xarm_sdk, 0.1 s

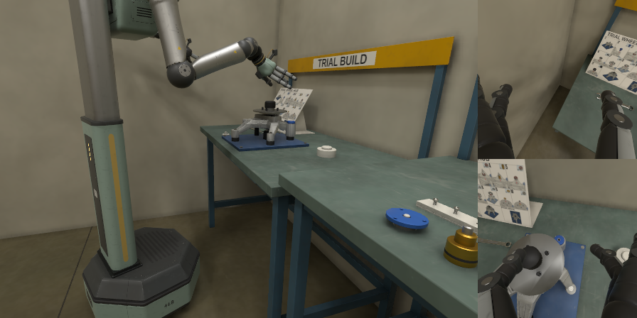R 596 -331 1078, 76 -6 -64, -8 -100 -1, 94, tips 0 -56 145, 23 102 130, 0 56 147, -23 99 132. L 612 398 1202, 85 4 -53, 5 -100 0, 126, tips 0 76 145, 23 -102 129, 0 -74 147, -23 -101 131. Base. Camera -411 -1226 1088, 63 73 -28, 76 -65 1
right.set_servo_cartesian([595.7, -330.6, 1077.6, -179.5, -50.0, -5.1])
right.set_gripper_position(637)
right.move_thumb(0.0, -56.3, 144.9)
right.move_index(23.0, 101.5, 130.1)
right.move_middle(0.0, 55.9, 146.6)
right.move_ring(-23.0, 99.1, 132.3)
left.set_servo_cartesian([612.1, 397.6, 1202.1, 179.6, -58.1, 3.3])
left.set_gripper_position(850)
left.move_thumb(0.0, 75.5, 145.3)
left.move_index(23.0, -102.4, 129.3)
left.move_middle(0.0, -74.1, 146.8)
left.move_ring(-23.0, -100.6, 131.0)
base.move(0.0, 0.0, 0.0)

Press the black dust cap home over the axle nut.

right.set_servo_cartesian([582.4, -368.9, 1097.7, -179.5, -49.9, -4.1])
right.set_gripper_position(780)
right.move_thumb(0.0, -69.3, 144.9)
right.move_index(23.0, 102.6, 129.1)
right.move_middle(0.0, 66.8, 146.6)
right.move_ring(-23.0, 102.7, 129.2)
left.set_servo_cartesian([612.4, 397.7, 1201.8, 179.6, -58.1, 3.3])
left.move_thumb(0.0, 75.1, 145.4)
left.move_index(23.0, -102.2, 129.2)
left.move_middle(0.0, -74.0, 146.9)
left.move_ring(-23.0, -103.3, 128.3)
